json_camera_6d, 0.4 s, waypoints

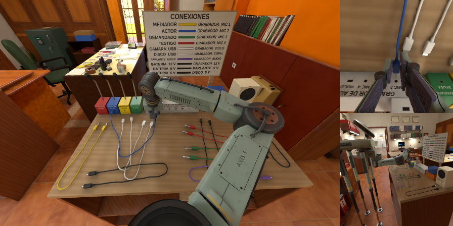R -79 13 667, -2 49 87, -100 3 -4, 14. Base. Head 0 41. Camera 504, 0 -75 -66
{"arm": {"position": [-0.079, 0.013, 0.667], "rotation": [0.050, 0.870, -0.491, -0.999, 0.033, -0.044], "gripper": 0.014}, "base": [0.000, 0.000, 0.000], "head": [0.001, 0.719]}

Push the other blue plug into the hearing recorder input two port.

{"arm": {"position": [-0.079, 0.009, 0.677], "rotation": [0.050, 0.872, -0.488, -0.999, 0.033, -0.043], "gripper": 0.009}, "base": [0.000, 0.000, 0.000], "head": [0.001, 0.719]}
